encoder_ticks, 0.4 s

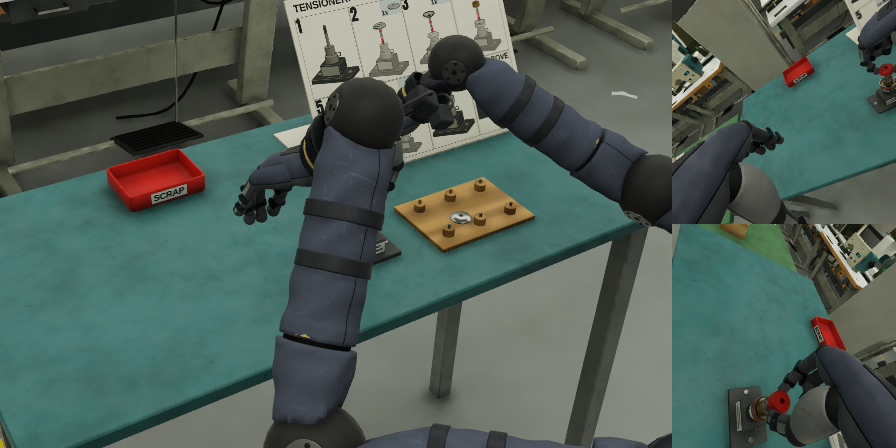R joints 80 3 -41 53 54 -82 -8, 700 -1 112, 0 0 -100, 72 69 0, 10, tips 16 29 124, 16 65 125, 7 45 62, -10 43 56, -22 41 51. L joints 81 37 -34 100 55 -115 37, 562 241 228, 0 0 -100, -100 0 0, 96, tips 15 12 123, 21 -106 124, 4 -106 125, -13 -107 122, -28 -104 102. Torso joints 549. Base. Camera -94 804 852, 60 -56 -58, -67 -74 3
2961,2081,1578,2650,2667,1109,1959,10,16,29,124,16,65,125,7,45,62,-10,43,56,-22,41,51,2969,2466,1661,3181,2679,737,2467,96,15,12,123,21,-106,124,4,-106,125,-13,-107,122,-28,-104,102,549,0,0,2048

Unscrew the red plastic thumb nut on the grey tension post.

2980,2067,1596,2580,2725,1104,1815,0,16,42,121,17,53,121,7,45,62,-11,43,56,-21,41,51,2969,2466,1661,3181,2679,737,2466,96,15,12,123,21,-106,124,4,-106,125,-13,-107,122,-28,-104,102,549,0,0,2048
